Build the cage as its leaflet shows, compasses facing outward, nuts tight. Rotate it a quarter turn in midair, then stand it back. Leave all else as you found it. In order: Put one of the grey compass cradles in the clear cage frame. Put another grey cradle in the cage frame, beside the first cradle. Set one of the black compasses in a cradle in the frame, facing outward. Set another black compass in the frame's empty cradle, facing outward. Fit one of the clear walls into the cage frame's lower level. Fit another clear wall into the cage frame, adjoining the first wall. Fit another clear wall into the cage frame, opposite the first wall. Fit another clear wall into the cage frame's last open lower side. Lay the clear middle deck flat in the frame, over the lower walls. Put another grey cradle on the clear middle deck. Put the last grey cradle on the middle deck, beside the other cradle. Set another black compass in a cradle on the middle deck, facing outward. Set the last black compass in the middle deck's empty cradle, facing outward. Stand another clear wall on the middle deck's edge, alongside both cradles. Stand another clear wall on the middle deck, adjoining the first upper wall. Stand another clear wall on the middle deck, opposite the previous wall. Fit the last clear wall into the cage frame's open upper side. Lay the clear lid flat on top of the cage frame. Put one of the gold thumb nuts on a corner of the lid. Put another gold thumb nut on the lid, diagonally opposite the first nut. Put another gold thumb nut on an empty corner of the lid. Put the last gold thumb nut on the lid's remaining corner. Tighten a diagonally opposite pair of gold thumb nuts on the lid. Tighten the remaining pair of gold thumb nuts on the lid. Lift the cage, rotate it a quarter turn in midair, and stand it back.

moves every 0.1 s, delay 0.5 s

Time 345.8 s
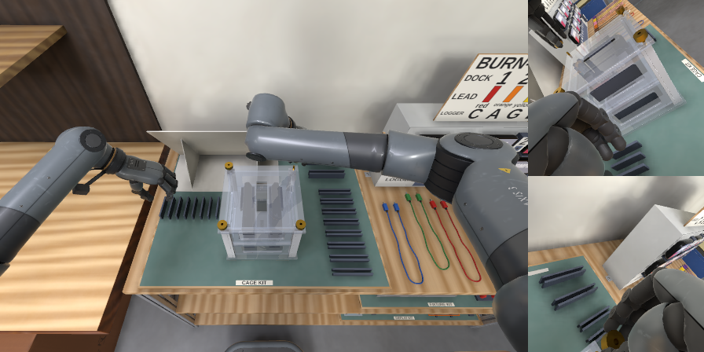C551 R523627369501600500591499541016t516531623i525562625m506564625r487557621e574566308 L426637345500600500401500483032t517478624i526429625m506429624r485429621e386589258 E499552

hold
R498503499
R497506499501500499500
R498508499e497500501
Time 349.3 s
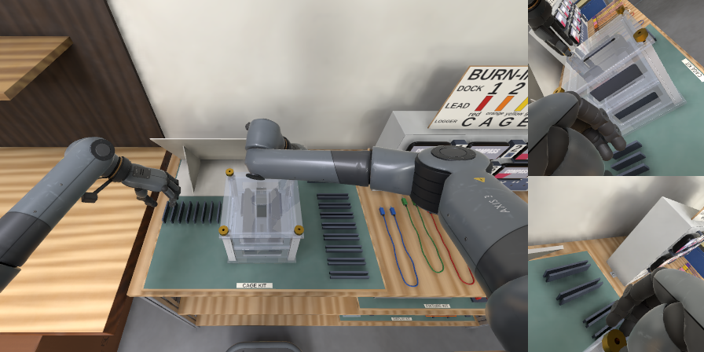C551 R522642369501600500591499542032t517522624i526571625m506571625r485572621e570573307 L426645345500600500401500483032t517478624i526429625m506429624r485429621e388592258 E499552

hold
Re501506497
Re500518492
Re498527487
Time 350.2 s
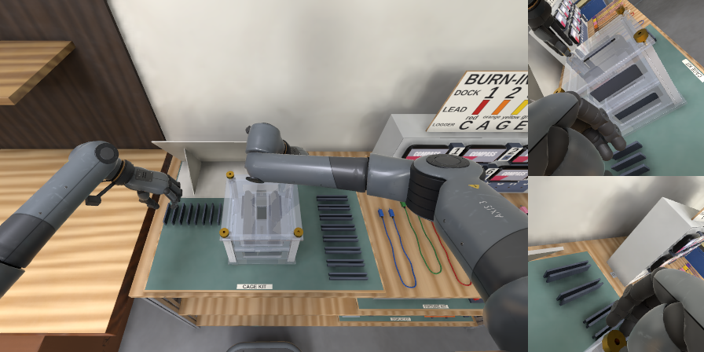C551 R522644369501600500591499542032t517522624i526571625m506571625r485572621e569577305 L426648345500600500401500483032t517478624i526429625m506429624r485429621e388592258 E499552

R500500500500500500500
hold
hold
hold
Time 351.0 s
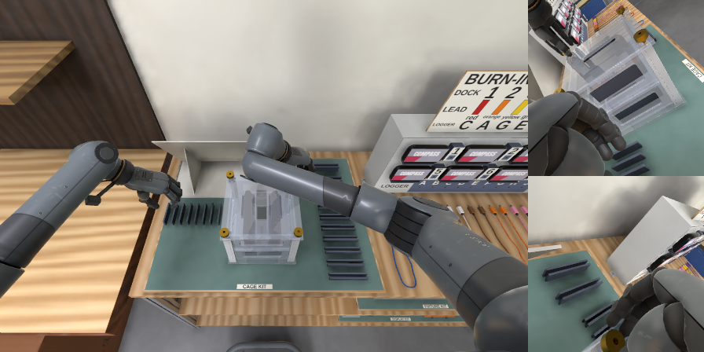C551 R522644369501600500591499542032t517522624i526571625m506571625r485572621e565591297 L426647345500600500401500483032t517478624i526429625m506429624r485429621e388592258 E499552

R501494500500477500500 L520492490500479500500
R501497500500474500500 L523492488500476500500
R501499500500472500500 L525491487501474500500
R501501499500471501500 L526491487501473500500t500501500i500499500m500499500r500499500e511515474
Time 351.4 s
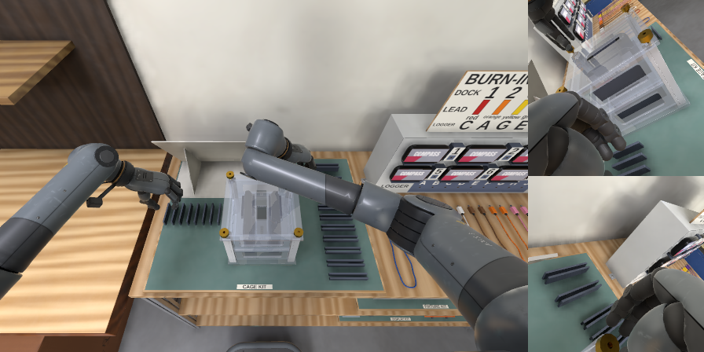C551 R522640369501600500590499544032t517522624i526571625m506571625r485572621e566591297 L428647344500600500403500477032t517478624i526429625m506429624r485429621e388592255 E499552

R501501499500471501500 L526491487500472500500e518520477
R501500500500471500500 L526490488500472500500e522522480
R500500500500471500500 L525490488500472500500e526524483
R500501500500471501500e524486493 L525491488500472500500
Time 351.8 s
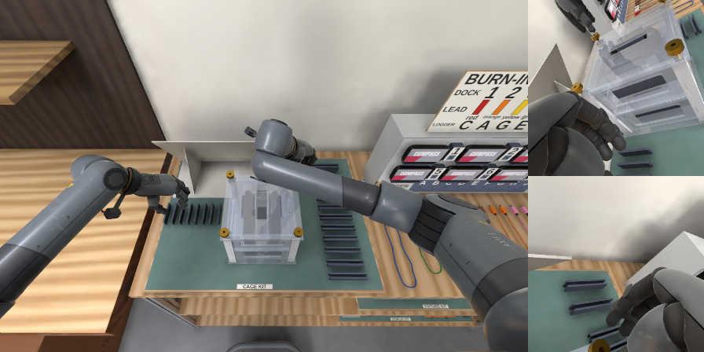C551 R522637369502600500572499570032t517522624i526571625m506571625r485572621e576589296 L435644340499600500414499448032t517478624i526429625m506429624r485429621e387594246 E499552

R501501500500471501500 L525491487500472501500
R501500500500471501500i500501500m500501500 L525490487500472501500
R501500500500472500500 L525491487500472500500
R500500500500471500500 L525492488500473500500t500501500i500499500m500499500r500499500
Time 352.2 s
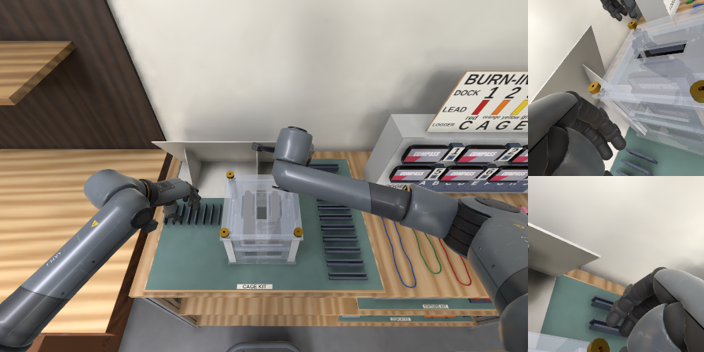C551 R522638369502600500535499594032t517522624i526571625m506571625r485572621e587585292 L447640334500600500442500418034t517478624i526428625m506428624r485428621e394602236 E499552

R500500501500471501500 L524494488499474501500
R500500501499472501500t500499500r500501500 L522496489499476501500
R500500501499471500500e505476508 L519500491499479501500
R499500501500471500500 L516505492500483501500
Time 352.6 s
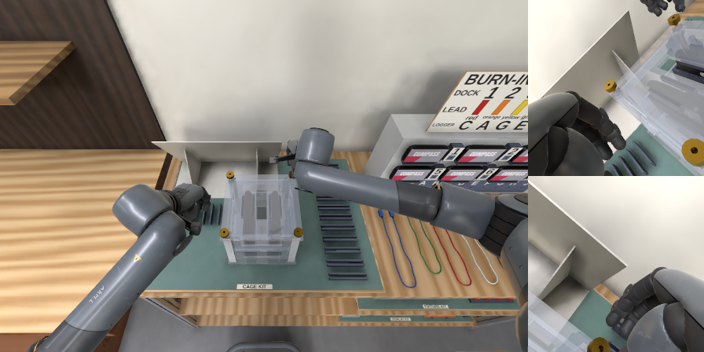C551 R523638368501600500491500600033t517522624i526571625m506571625r485572621e596579289 L457636329500600500481500402034t517478624i526428625m506428624r485428621e408612231 E499552

R500500501500472500500 L509513495500491501500
R500500500499471500500 L503517498499497500500
R500499501499471500500 L499512499
R499499501500471500500
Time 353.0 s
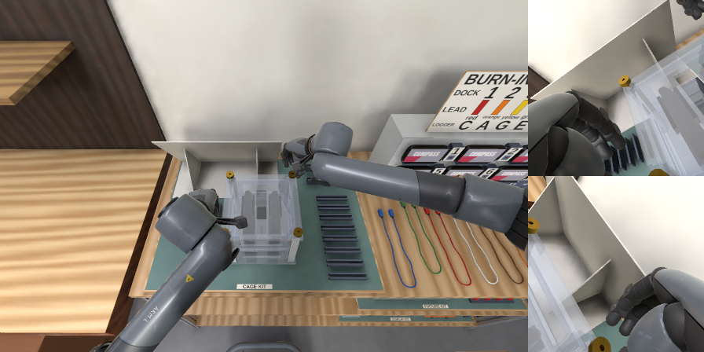C551 R523639368501600500450501587034t516522624i526572625m506572625r485572621e601573289 L467633323500600500521500402035t517479624i526427625m506427624r485427621e424619231 E499552

R499500500500471500500
R499500500500471500500i500501500
R500500500499470500500
R500500500499470499500
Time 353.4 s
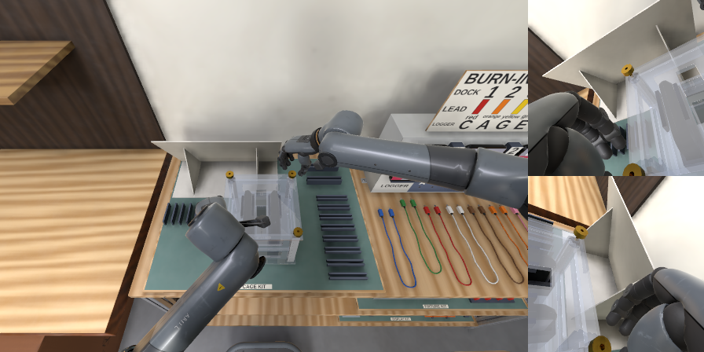C551 R523639368501600500418501557034t516521624i526572625m506572625r485573621e600563294 L472637321499600500537500407035t517479624i526427625m506427624r485427621e430620231 E499552

R499500500500471499500
R499500500500471500500
R499500500500472500500
R500500500500474499500m500501500r500501500e468497514
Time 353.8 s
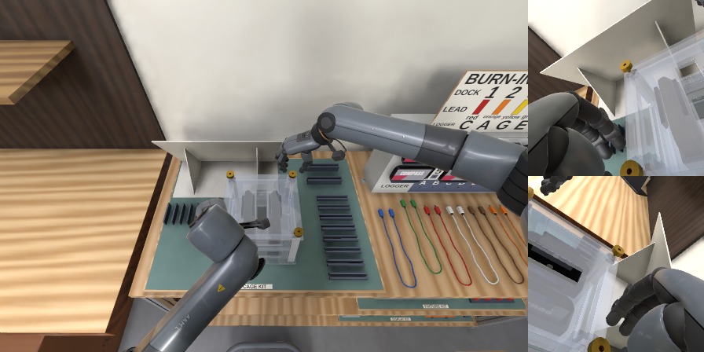C551 R523638368501600500401501517034t516521624i526572625m506572625r485573621e595563298 L472639321499600500537500407035t517479624i526427625m506427624r485427621e430620230 E499552

R500501499500477499500
R500500499500481499500 L500500500
R500500500500486499500 L500500500
R500500500500490499500
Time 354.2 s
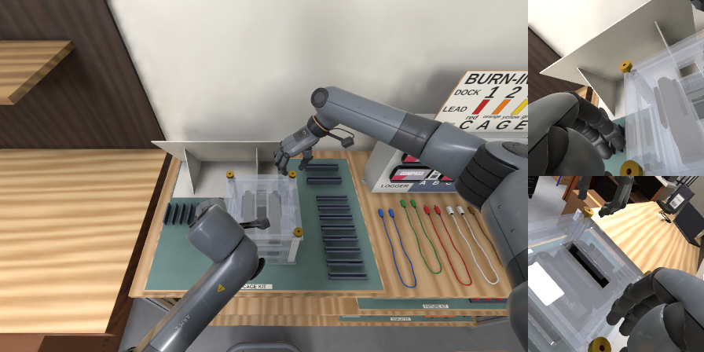C551 R523638368500600500404500472035t516521624i526573625m506572625r485573621e584566304 L472639321499600500537500407035t517479624i526427625m506427624r485427621e430620230 E499552

hold
R501500500500499500500
hold
hold
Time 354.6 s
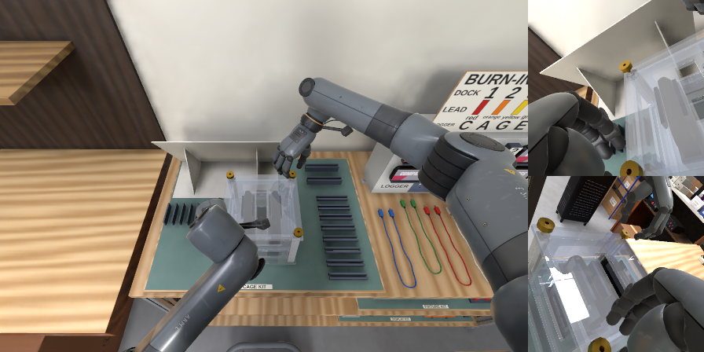C551 R523639368500600500419500441035t516521624i526573625m506573625r485573621e572566308 L472639321499600500537500407035t517479624i526427625m506427624r485427621e430620230 E499552

R500507499t500501500r500499500 L501506500t500499500i500501500r500501500
R501513499t500503500i500497500m500497500r500497500 L502512501t500497500i500503500m500502500r500503500
R501514499499500500500i500499500m500499500r500496500 L501513501i500502500m500501500r500503500
R500510500t501507499i500496500m500498500 L500510500t501493499i500504499m500502500
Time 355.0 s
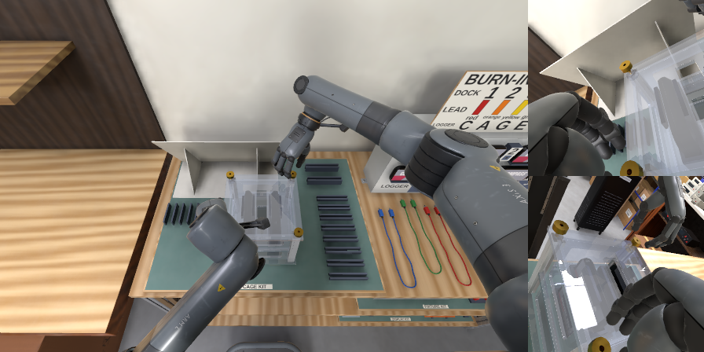C551 R523639369501600500425501434035t516521624i526573625m506573625r485573621e568566309 L472639321499600500537500407035t517479624i526427625m506427624r485427621e430620230 E499552

R500506499t500501500i500499500r500499500 L500506499t500499500i500501500m500500501r500501500
Rt500505499i500497499m500498499 Lt500496500i500503500m500501500
Rt500498500i500499500m500499500 Lt500502500i500499500m500502500
R500500500i500498500m500498500r500497500 Lt500499500i500502500m500503500r500502500
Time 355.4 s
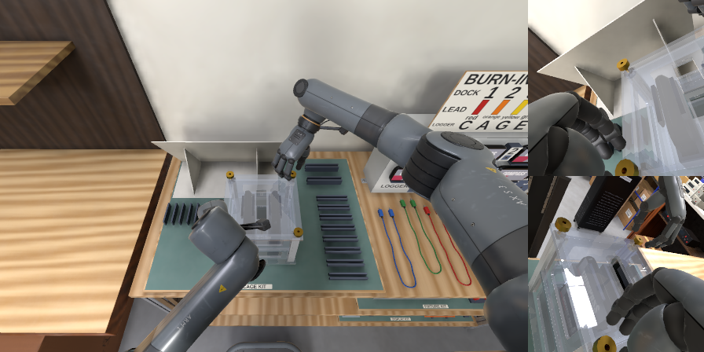C551 R523641368501600500425500434034t516522624i526572625m506572625r485572621e567567309 L472641321499600499537500407034t517478624i526428625m506427624r485428621e430620230 E499552

Ri500497500m500496500r500495500 Lt500496500i500504500m500505500r500505500
Ri500496500m500495500r500495500 Lt500496500m500505500
Ri500496500m500496500r500495500 Lt500496500i500505500m500505500r500505500
Ri500496500m500496500r500495500 Lt500502500i500504500m500505500r500505500
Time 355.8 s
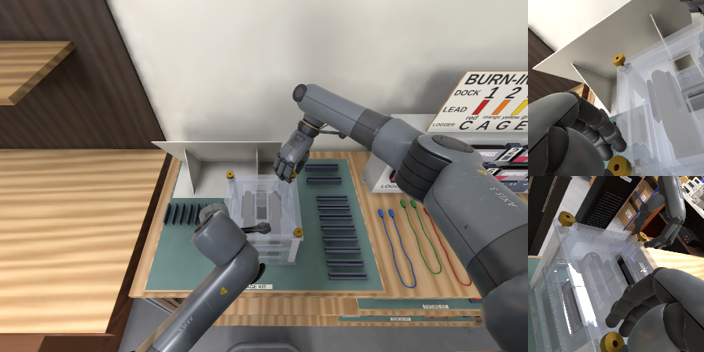C551 R523644368501600499425500434027t517526623i526569624m506570624r485570621e565569309 L472644321499600499537500407028t517474623i526431625m506429625r485430621e429620229 E499552

Ri500496500m500495500r500495500 Li500504500m500505500r500505500
Ri500496500r500495500 Lt500497500i500501500m500501500r500505500
Ri500496500m500495500r500495500 Lt500492499i500503499m500501499
Rt500503500i500499500m500500499r500498500 Lt500491498m500501499
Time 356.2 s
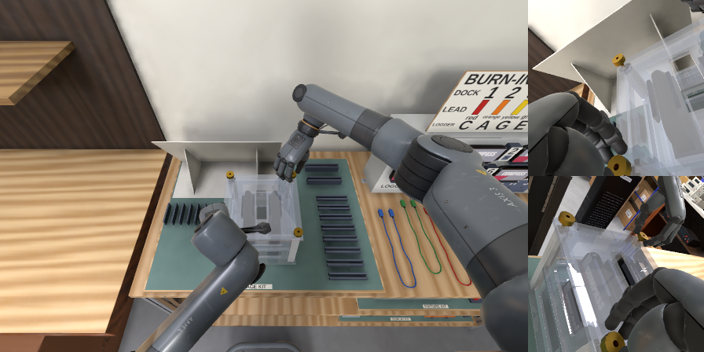C551 R523644368501600499425500434025t517524623i525566624m506566624r486565621e565569309 L472644321499600500537500407021t517472624i525435625m506434625r486434621e429620229 E499552

Rt501508499i500498499m500499499 Lt500491498i500504499m500503499
Rt501512498i500496498m500498499 Li500505498m500504498
Rt501511498i500494498m500496499
Ri499493498m500495498r500499500
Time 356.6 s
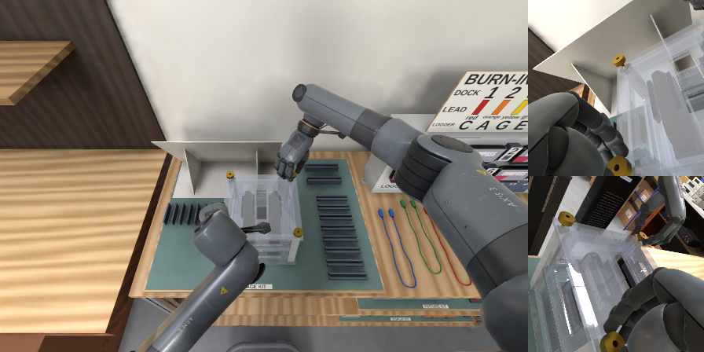C551 R523644368501600499425500434021t517524623i525562625m506562625r486559621e565569309 L472644321499600500537500407019t517474624i525438625m506438625r486440621e429620229 E499552

Rt500507498i499494498r500498500 Lt501491498m500503499
hold
Rm500496499
hold
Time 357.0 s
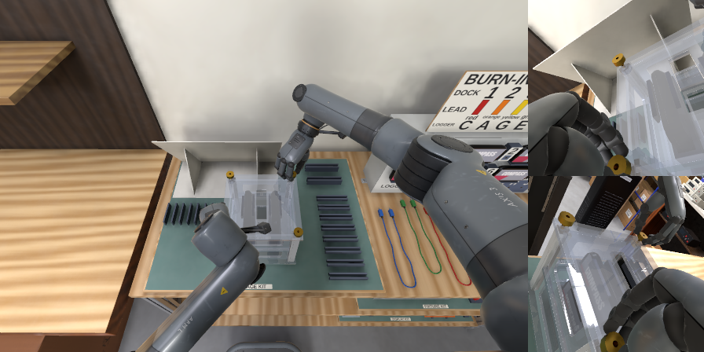C551 R523644368501600499425500434018t517527623i525561624m506562624r487557621e564569309 L472644321499600500537500407017t517471624i525438624m506437625r486442621e429620229 E499552

Lt500490497
Lt500489497i500506499m500504499r500501500
R500500500500502500500 L500500500500503500500
R500500501500512500500 L500500501500513500500t501489497m500505498r500501500e483496500
R500500501500525500500 L500500500500524500500i499507498
R500500501500538500500e551499484 L500500500500537500500t501487497
R500500501500547500500t501510498m500495498 L500500500500547500500
R500500501500549500500t501511498i499493499 L500500500500549499500e444474515
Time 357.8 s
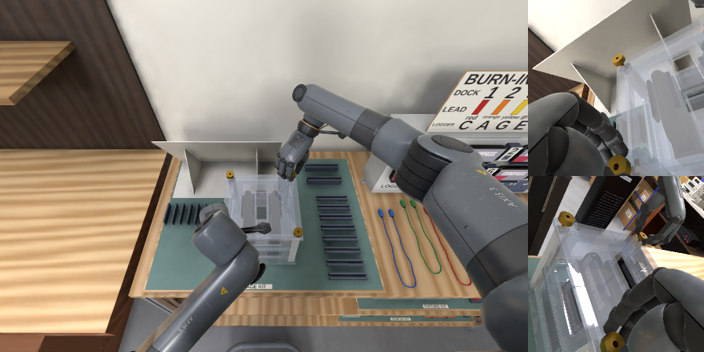C551 R523644368501600499425500434017t517527623i525560624m506561625r487555621e564569309 L473644321499600500536500407016t517471623i525438624m506437625r486442621e429620229 E499552

R501500502501548500500i499493498 L500500500500547499500
R501500502501544501500m500494498 L500500501500542499500
R501501501501538502500 L500500501500537500500
R501501501500535501500t502511497e516508484 L500500501500534500500
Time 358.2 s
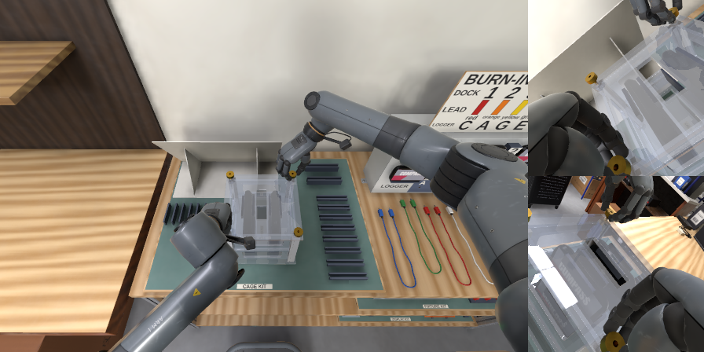C551 R523645368501600499404501472017t516527623i525560624m506561625r487555621e578569306 L473644321499600500494500400016t517471624i525439625m506437625r487443621e418617230 E499552

R501501501500536501500e511528479 L500500501499536500500
R501501500501538501500e504544475 L500500501499538500500
R502500501501541500500 L500500501500540499500
R502501501500546500500 L500500501500545499500e501484539
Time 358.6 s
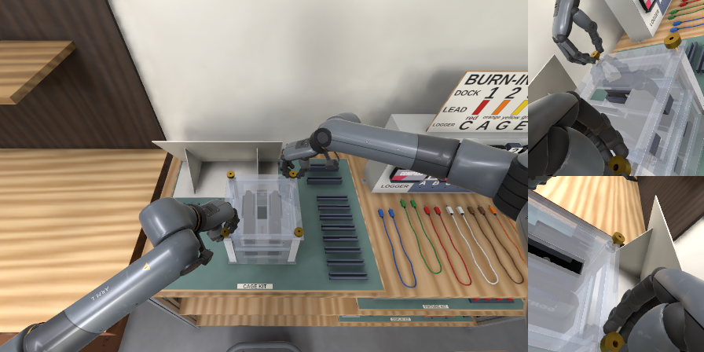C551 R523645368501600499408502538016t516528623i525560624m506562625r487555621e596565298 L473644321499600500434500425016t517471624i525439625m506437625r487443621e397605238 E499552

R502501501500551500500 L500500501499549500500
R502501501501553500500 L501500501499552500500
R502501501501553499500 L501500501499553500500
R502500500500553499500 L501500501499553500500
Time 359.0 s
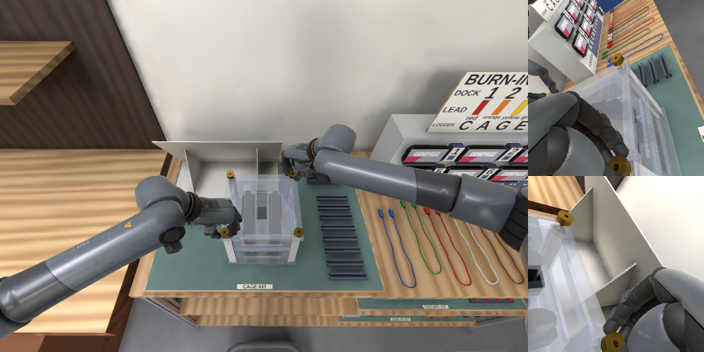C551 R522645368500600499441501581016t516528623i525561624m506562625r487555621e600575289 L473644321499600501404499471016t517471624i525439624m506438624r487443621e387592252 E499552

R502500500500552499500 L501500501499551500500
R502500499500544499500e458509511 L502499501499542500500
R502500499500533499500t501508498i500495498m500495498 L502499501500532500500t501490497i500505498m500503499
R501500499500518499500t500503499i500498499m500499499 L502500500500518500500t500497499i500502499m500501499
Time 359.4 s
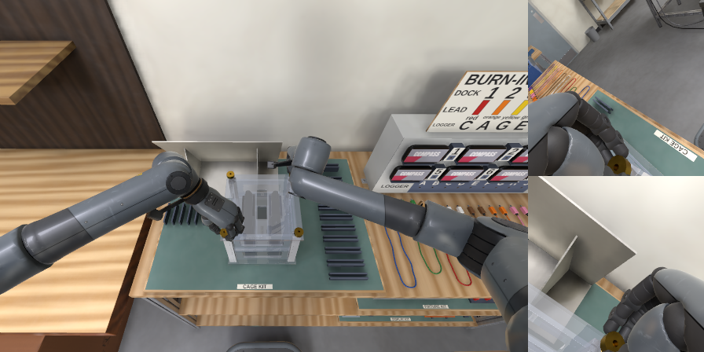C551 R522645369499600500512500599016t517528623i525561624m506561625r487555621e592590285 L473643321500600501409499542016t517471624i525439625m506438624r487443621e390587269 E499552

Rt500499500i500501500m500501500r500501500 L502500499500507501500t500501500i500501500m500500499r500499500
Ri500502500m500502500r500502500 Lt499502500i500499500m500499500r500498500
R501500499500497500500t500499500i500502500m500502500r500503500 L502500500500498500500t499502500i500499500m500498500r500497500
R501500499500487500500t500498500i500502500m500503500r500503500 L502500500500488500500t499502500i500498500m500497500r500497500
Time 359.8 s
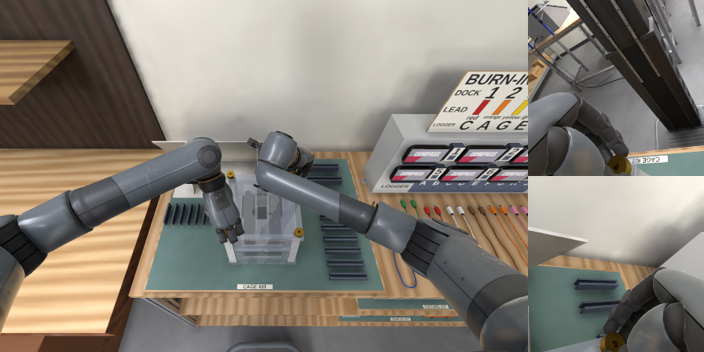C551 R523644369500600501573499568016t517528623i525560624m506561625r487555621e573597289 L473643321501600500456500590016t517470624i525438625m506437625r487443621e401585284 E499552

R501500500500476500500t500496500i500504500m500504500r500504500 L501500499500475500500t500504500i500495500m500496500r499494500
R500500500500462500500i500503500e538491492 L500500499500462500500t500503500i500495500r499491500
R500500499500452500500 L500500499500453500500t500501500
R499499498500448501500t500501500i500502500m500503500r500505500 L500500499500449500500t500499500i500499500
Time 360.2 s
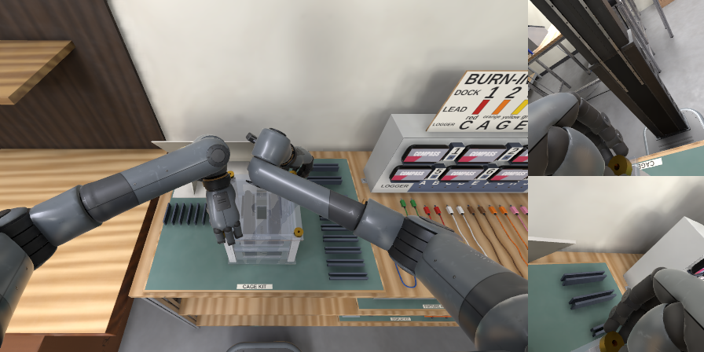C551 R522644369501600501579499561020t517526623i525562624m506563625r487557621e568598290 L473643321500600501466499594020t518473624i525437625m506436624r486442621e403585288 E499552

R499499498500447501500t500503500i500502500m500502500r499508500e542477493 L500500499501448499500
R499499499500447501500 L500500500501449499500
R500499499500448501500i500501500 L500500500500449500500
R501498500500452501500 L501499501500452499500e494512460
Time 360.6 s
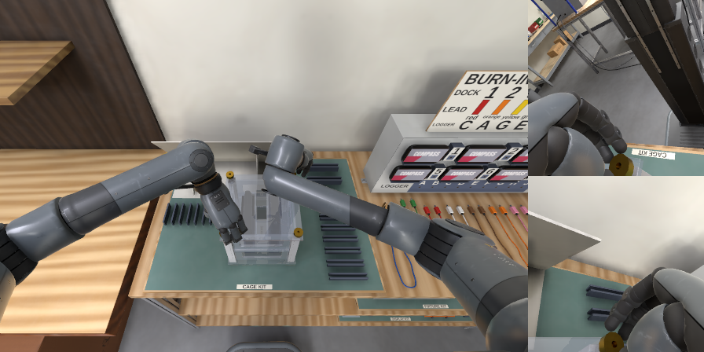C551 R523645369501600500546499589027t517522623i525566624m506567625r486561621e578596288 L473644321499600501429499571028t517476624i525432625m506432624r486434621e398586281 E499552

R501499500499456501500 L502500500501457499500
R501499501499459501500 L502500500501460500500
R501498501500461501500 L501500500501461500500
R500498501500462501500 L500500501501462500500e528533465
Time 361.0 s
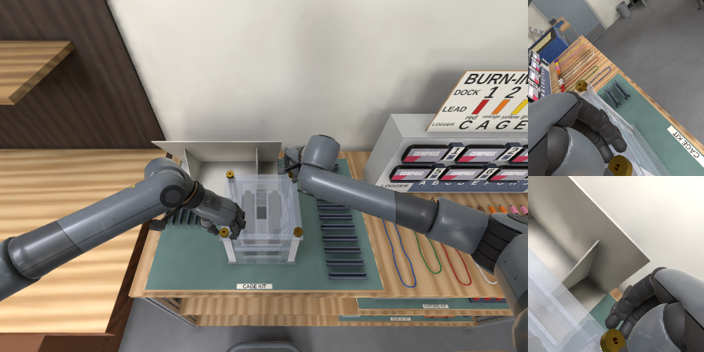C551 R522645368501600499469501595027t517525623i525568624m506569625r486568621e595587285 L472643321499600500400499501027t517475624i526431625m506432624r485431621e387587265 E499552

R499499500500460501500 L500500500501460501500
R499499499499456501500 L500500500501457501500
R498498499499452500500 L501500500500454501500
R498498500499449500500 L500500501500450501500
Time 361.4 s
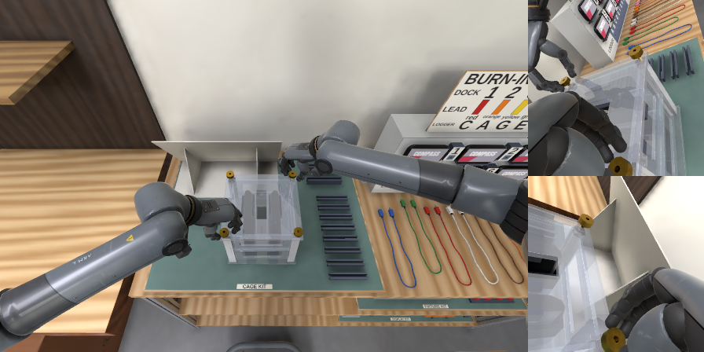C551 R523645368501600499418502557027t517525623i525568624m506569625r485569621e600572291 L473643321500600500419500441027t517475624i525431625m506432624r485431621e387594249 E499552

R498499500499453500500t500504500i500496500m500494499r500495500 L500500501500453501500t500494500i499505500m500505500r500505500e552523493
R498499499499461500500 L500500500501461501500
R498499499500473500500t500504500i500496500m500495500r500495500 L500500500501474501500t500499500i499506500m500505500r500505500
R499499499500487500500t500503500i500496500m500501500r500495500 L500500500500488501500i499506500m500505500r500505500
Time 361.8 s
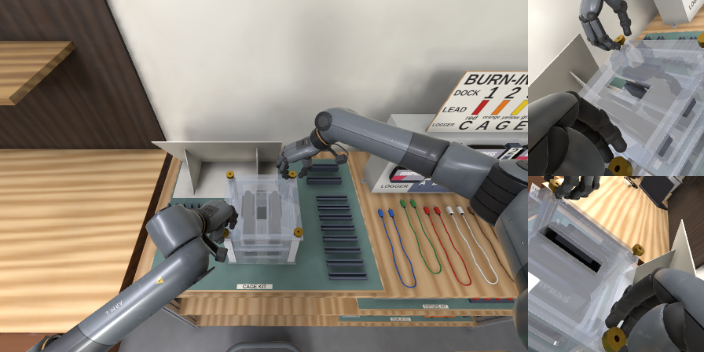C551 R524645368501600499400501498027t517525623i525568624m506569625r485569621e591570298 L473644321500600500469500405027t517475624i525431625m506432624r485431621e402609235 E499552

Rt499499500i500496500r500495500 L501500500i499506500m500505500r500505500
Ri500496500r500495500 Lm500500499r500505500
Rt500502500i500501500m500499500r500498500 Lt501492498i500502499m500500499r500505500
R499499501500506500500t500507499i500499500m500498500 L501500499500506500500t501487497i500504498m500502499
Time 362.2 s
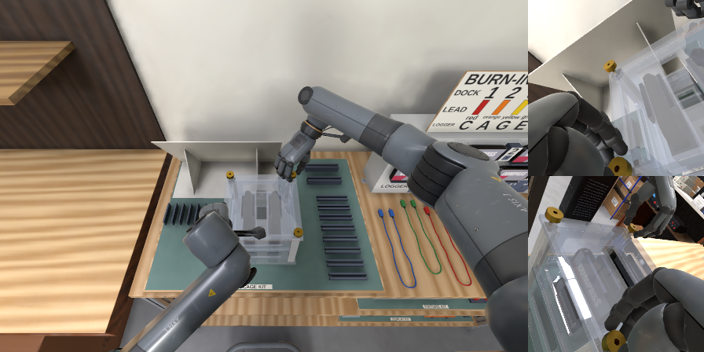C551 R523645368500600500421500439020t517528623i525565624m506564624r486564621e570570307 L473644321500600500531500405021t516474624i525436625m506436624r486436621e423618230 E499552

R499500501500517500500t501508498i500498499 L500501499500517500500t501486497i500506498m500504499
R499500500500529500500i500496499m500498500r500499500e540503488 L500501499500529500500t500490498i500505498m500503499
R499500500500542500500t500507499i500496499 L500500499500541500500i500505498m500503499
R499500500500548500500t501508499i500495499m500497499 L500500499500548500500t501489497i500506498m500504499e445475511
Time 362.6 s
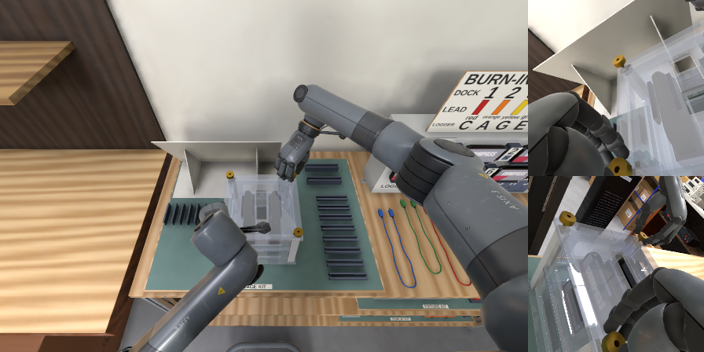C551 R523644368500600499425500434020t517527624i525562625m506566624r486559621e565570308 L472644321499600500537500407019t517474624i525440625m506438624r486441621e427619231 E499552

R499500501500548500500t501509498 L499500500500548500500t502487497i499507498
R500500501500546501500t501510497i499494498m500496498e537491480 L499500500499545499500m500505498
R500500501501543501500t501511497i499493498 L500500501499542499500
R500501501501539501500t502512496e519505483 L500500501500538500500
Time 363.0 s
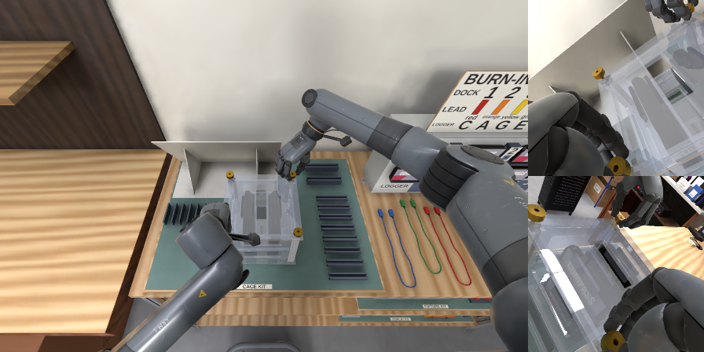C551 R523645368501600499408501462017t517529623i525562625m506564625r486558621e574571306 L473644321499600500505500400016t516472624i525440625m506438624r487444621e419617230 E499552

R500500501500538502500e511527478 L500500501500538500500
R500500502500540501500m500496499e504537476 L500500501499539499500
R500500502500542500500t502512497 L499500501499540499500e490474537
R501500502501546500500 L499500501500545500500
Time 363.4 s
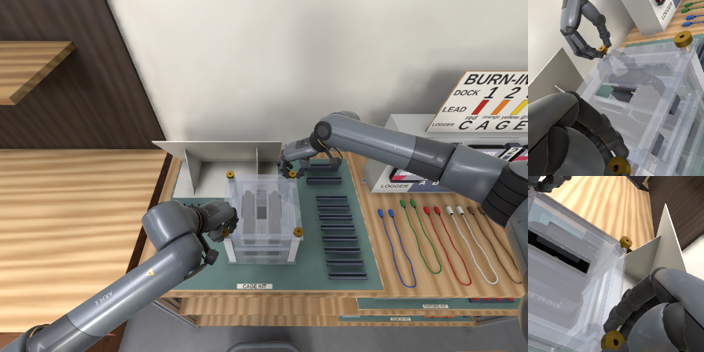C551 R523645368502600499405502531016t517530623i525562625m506564624r486558621e594569297 L473644321499600500440500420016t517471624i525440625m506438625r487444621e397605238 E499552

R501500502501550500500 L500500501500550500500
R501500502500553500500 L500500502499552500500e518495543
R502501502500554499500 L500500502499552500500
R502500502500554499500 L500500502499552500500t499487496
